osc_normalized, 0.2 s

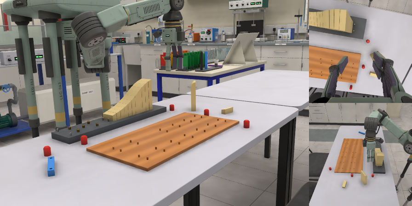R 566 102 947, -1 -1 -100, -15 99 -1, 68. Base. Camera 1323 -924 1081, -63 75 -22, 77 64 -4

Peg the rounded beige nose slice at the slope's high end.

[0.102, 0.286, -0.059, 0.002, -0.004, 0.348, -0.14, 0.000, 0.000, 0.000]
